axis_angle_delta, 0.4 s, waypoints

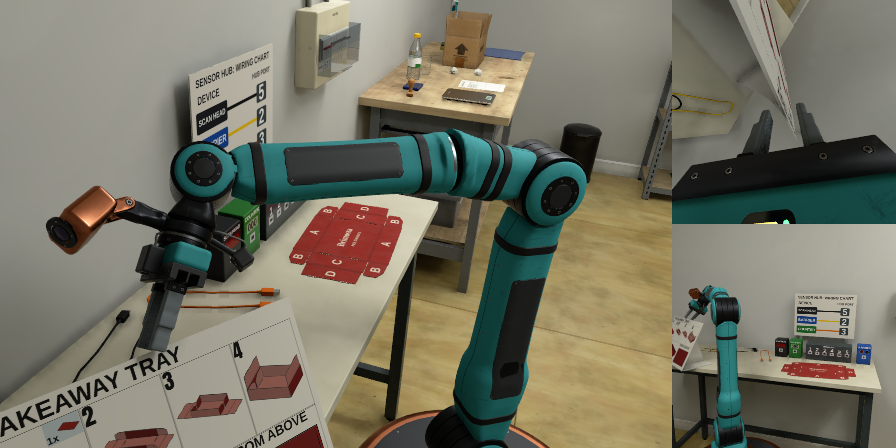R 660 -96 275, 57 41 -71, -1 87 50, 34. Base. Camera 893 516 767, -58 -68 -45, -77 63 5

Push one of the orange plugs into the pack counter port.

position: 0.1 -1.0 1.5
base: 0.0 0.0 0.0
